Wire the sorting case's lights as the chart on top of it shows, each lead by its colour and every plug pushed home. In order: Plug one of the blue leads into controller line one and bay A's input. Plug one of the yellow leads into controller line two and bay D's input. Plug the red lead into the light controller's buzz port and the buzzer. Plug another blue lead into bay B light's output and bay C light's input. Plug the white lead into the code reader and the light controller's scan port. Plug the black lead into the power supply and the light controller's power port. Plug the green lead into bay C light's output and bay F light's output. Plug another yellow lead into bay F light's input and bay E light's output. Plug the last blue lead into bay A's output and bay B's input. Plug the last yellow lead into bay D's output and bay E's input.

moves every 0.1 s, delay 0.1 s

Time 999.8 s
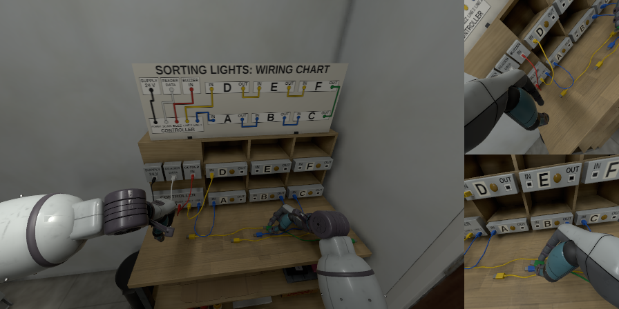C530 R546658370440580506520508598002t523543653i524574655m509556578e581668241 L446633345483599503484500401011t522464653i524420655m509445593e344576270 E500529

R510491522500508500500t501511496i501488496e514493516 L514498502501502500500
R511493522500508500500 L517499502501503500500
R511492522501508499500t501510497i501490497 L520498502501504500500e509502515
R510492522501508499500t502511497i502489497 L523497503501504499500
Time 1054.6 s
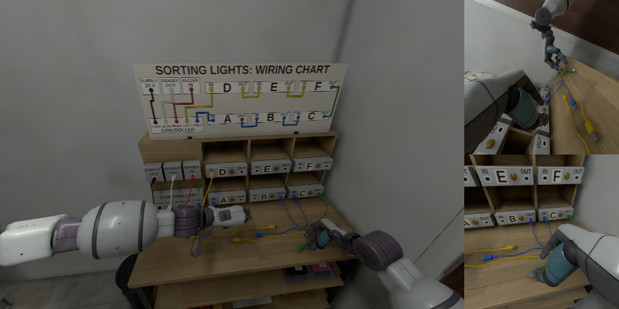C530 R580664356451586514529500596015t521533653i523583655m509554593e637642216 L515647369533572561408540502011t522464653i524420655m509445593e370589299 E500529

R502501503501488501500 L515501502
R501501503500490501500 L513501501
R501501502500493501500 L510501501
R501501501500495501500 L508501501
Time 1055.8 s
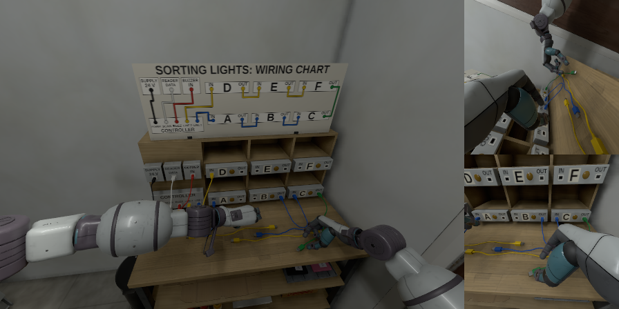C530 R581665357447585505510500599015t521533653i523583655m509554593e643636219 L522648370533572562408540502011t522464653i524420655m509445593e375592302 E500529

Re471528499 L500499500
R500500500e469527500
Re468526501
Re467524503
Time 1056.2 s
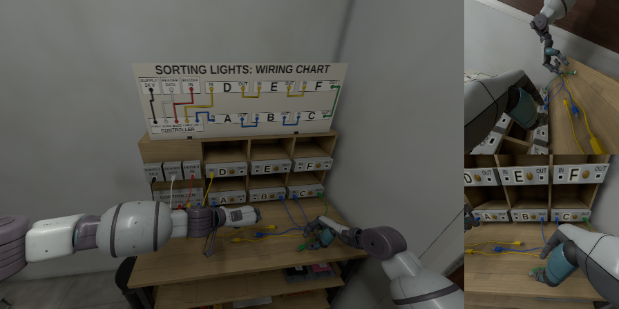C530 R581664357447585506510500599015t521533653i523583655m509554593e628649219 L522647370533572562408540503011t522464653i524420655m509445593e375592302 E500529

Re466524504
Re466522505
Re465520506
Re464519507
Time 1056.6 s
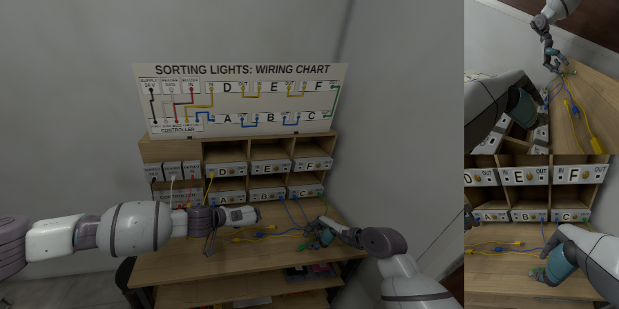C530 R581664357447585506510500599015t521533653i523583655m509554593e617657220 L522648370533572562408540502011t522464653i524420655m509445593e375592302 E500529

Re464518509
Re464516510
Re463514511
Re463512512
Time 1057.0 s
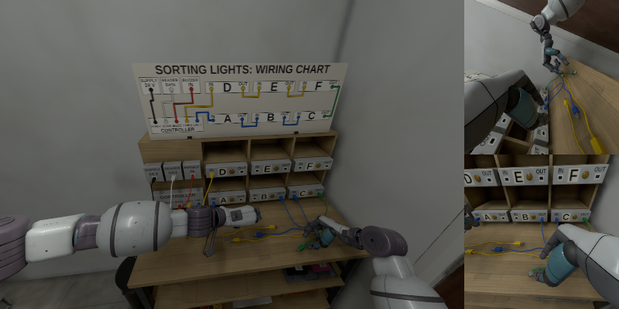C530 R581664357447584506510500599015t521533653i523583655m509554593e597666224 L522647370533572562408540502011t522464653i524420655m509445593e375592302 E500529

Re468510511
hold
hold
hold
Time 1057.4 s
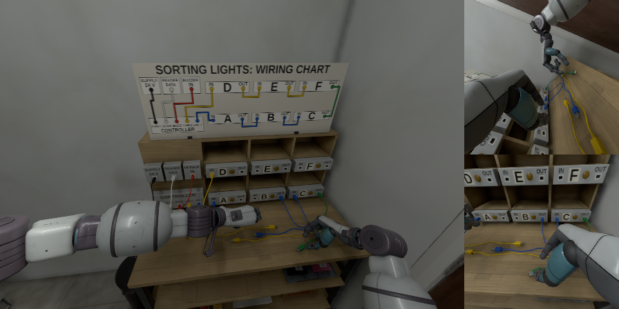C530 R581664357447585505510500599015t521533653i523583655m509554593e589668227 L522648370533572562408540502011t522464653i524420655m509445593e376592302 E500529

hold
hold
R499501500500498500500
R499501501500496500500
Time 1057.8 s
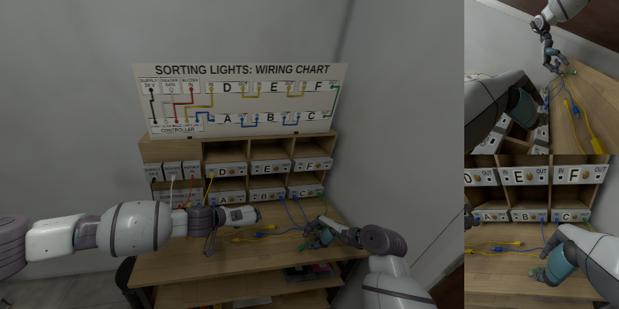C530 R581664357447585505509500600015t521533653i523583655m509554593e590668227 L522648370533572562408540502011t522464653i524420655m509445593e375592302 E500529

R500502501499492500500
R499503502499489500500e510495511
R498504503499487501500
R497505503499487501500
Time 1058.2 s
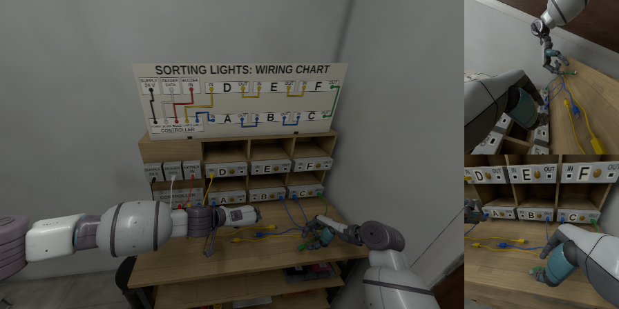C530 R580666357447585496494501600015t521533653i523583655m509554593e594666232 L522648370533572562408540502011t522464653i524420655m509445593e375592303 E500529

R498504503499487501500
R498504502499486501500
R499504502499486500500
R498504502499486500500
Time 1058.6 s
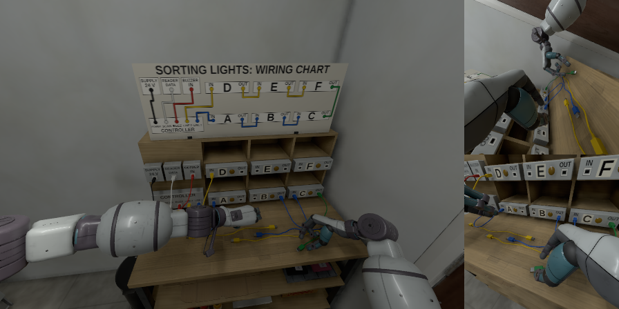C530 R579668358448584484474502597015t521533653i523583655m509554593e600663238 L522648370533572562408540502011t522464653i524420655m509445593e375592302 E500529

R497504502499486501500
R496503503499487501500
R497504503499487501500
R498503502499488500500
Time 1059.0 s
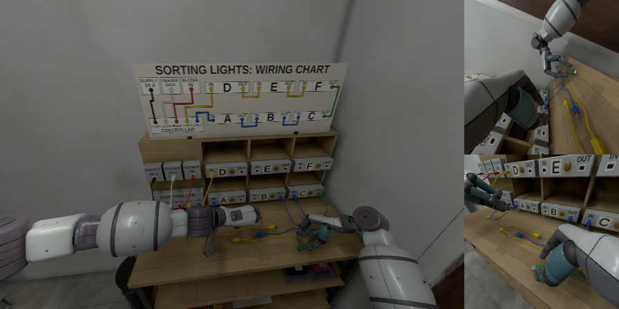C530 R578669358452583473456503590015t521533653i523583655m509554593e604659245 L522648370533572562408540502011t522464653i524420655m509445593e375592302 E500529

R499503501499491500500
R499502500499494500500
hold
hold
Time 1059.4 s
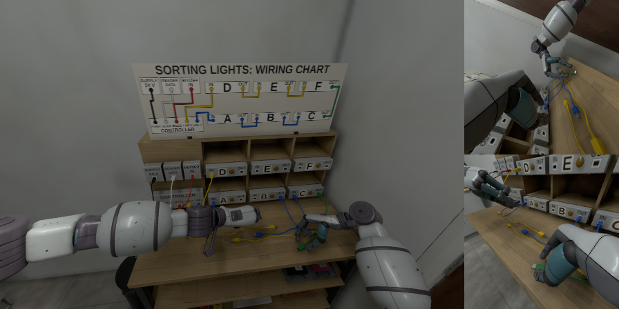C530 R578670358455583468447504585015t521533653i523583655m509554593e606657249 L522648370533572562408540502011t522464653i524420655m509445593e375592302 E500529

R500502500
R500504500
R500505500
R500505500
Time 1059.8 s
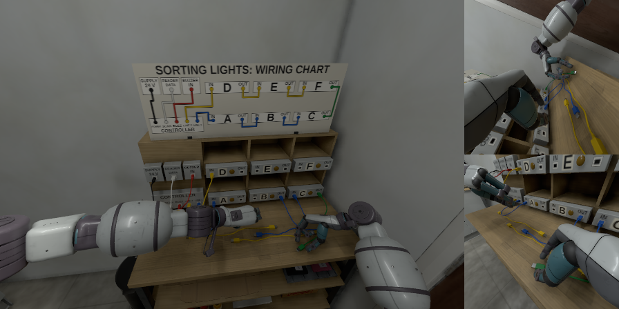C530 R578671358455583468447504585015t521533653i523583655m509554593e605658249 L522648370533572562408540502011t522464653i524420655m509445593e375592302 E500529

R500505500
R500505500500499501500
R500504500
R500504500501500500500
